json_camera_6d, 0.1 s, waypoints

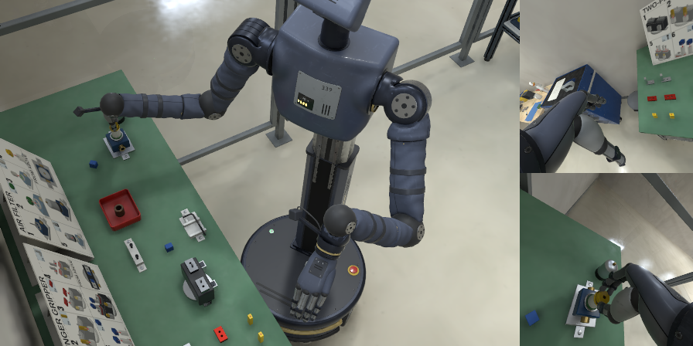R -487 -164 2038, -4 60 80, -25 -78 58, 17, tips 14 30 124, 24 61 126, 5 62 125, -10 43 56, -22 42 51. L 112 290 1477, -2 60 80, 48 -70 53, 96, tips 15 12 123, 21 -106 124, 4 -106 125, -13 -107 122, -28 -104 102. Base. Camera 1658, 2 -60 -80
{"right": {"position": [-0.487, -0.164, 2.038], "rotation": [-0.968, 0.174, -0.179, -0.246, -0.777, 0.579], "gripper": 0.017, "thumb": [0.014, 0.030, 0.124], "index": [0.024, 0.061, 0.126], "middle": [0.005, 0.062, 0.125], "ring": [-0.010, 0.043, 0.056], "little": [-0.022, 0.042, 0.051]}, "left": {"position": [0.112, 0.290, 1.477], "rotation": [-0.877, -0.395, 0.272, 0.480, -0.697, 0.533], "gripper": 0.096, "thumb": [0.015, 0.012, 0.123], "index": [0.021, -0.106, 0.124], "middle": [0.004, -0.106, 0.125], "ring": [-0.013, -0.107, 0.122], "little": [-0.028, -0.104, 0.102]}, "base": [0.000, 0.000, 0.000]}

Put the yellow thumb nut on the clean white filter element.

{"right": {"position": [-0.484, -0.162, 2.040], "rotation": [-0.975, -0.192, 0.111, 0.220, -0.776, 0.591], "gripper": 0.002, "thumb": [0.018, 0.060, 0.111], "index": [0.021, 0.044, 0.119], "middle": [0.005, 0.048, 0.118], "ring": [-0.011, 0.042, 0.056], "little": [-0.021, 0.041, 0.051]}, "left": {"position": [0.113, 0.289, 1.478], "rotation": [-0.877, -0.396, 0.272, 0.480, -0.697, 0.533], "gripper": 0.096, "thumb": [0.015, 0.012, 0.123], "index": [0.021, -0.106, 0.124], "middle": [0.004, -0.106, 0.125], "ring": [-0.013, -0.107, 0.122], "little": [-0.028, -0.104, 0.102]}, "base": [0.000, 0.000, 0.000]}
